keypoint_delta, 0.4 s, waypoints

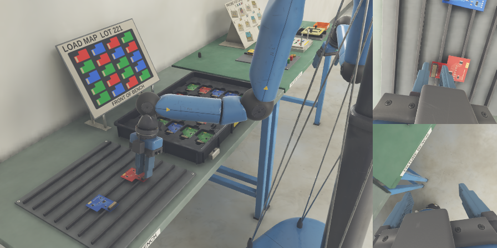R 620 615 1537, -8 90 43, 98 0 20, 94. L -164 690 872, -14 97 -21, -83 0 56, 25. Base. Camera 729, -2 51 86, 100 4 0

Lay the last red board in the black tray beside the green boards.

R500500500 L500507500500500500500501500 B500500500
